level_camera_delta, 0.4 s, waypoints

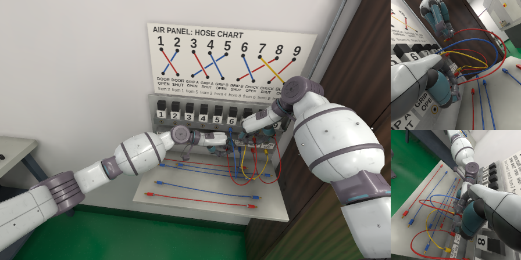R 251 466 511, 22 96 17, -96 18 22, 0, tips 24 45 133, 28 72 136, 9 55 79. L 178 601 585, 59 79 13, -80 60 -4, 0, tips 25 -47 134, 28 -65 136, 9 -54 93. Base. Camera 708, 3 63 78, 100 -4 0

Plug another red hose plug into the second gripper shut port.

R500500501t501508496i501492496m500500500 L498501521500500500500t500491495i501508495m500501496 B500500500
